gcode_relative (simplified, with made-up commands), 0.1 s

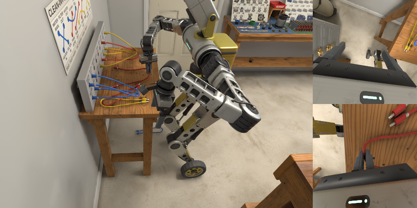R 295 -189 830, -3 13 -99, 97 25 0, 7. L 337 380 1012, 20 0 -98, 0 -100 0, 110. Base. Camera 442 920 1590, -14 -71 -69, -99 15 4

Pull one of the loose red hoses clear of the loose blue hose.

T1 G91 G1 X-2.7 Y-1.9 Z-10.1 A-0.5 B-0.1 C0.2 S0.0
